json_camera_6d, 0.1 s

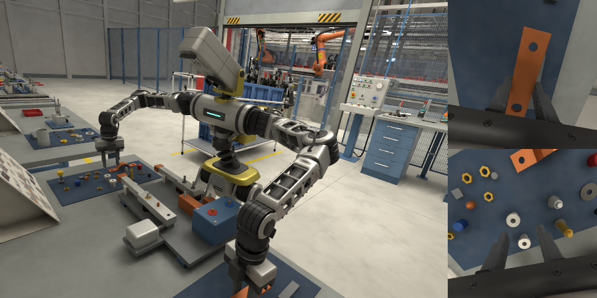R -516 66 1125, -10 93 35, 81 -13 57, 44. L 44 334 556, -10 94 33, 62 32 -72, 33. Base. Camera 588, 10 -93 -34
{"right": {"position": [-0.516, 0.066, 1.125], "rotation": [-0.578, -0.339, 0.742, 0.810, -0.127, 0.573], "gripper": 0.044}, "left": {"position": [0.044, 0.334, 0.556], "rotation": [0.780, -0.136, 0.611, 0.618, 0.320, -0.718], "gripper": 0.033}, "base": [0.000, 0.000, 0.000]}

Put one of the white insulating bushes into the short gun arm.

{"right": {"position": [-0.500, 0.103, 1.100], "rotation": [-0.578, -0.337, 0.743, 0.810, -0.124, 0.574], "gripper": 0.044}, "left": {"position": [0.033, 0.277, 0.585], "rotation": [0.863, -0.085, 0.499, 0.495, 0.344, -0.798], "gripper": 0.000}, "base": [0.000, 0.000, 0.000]}
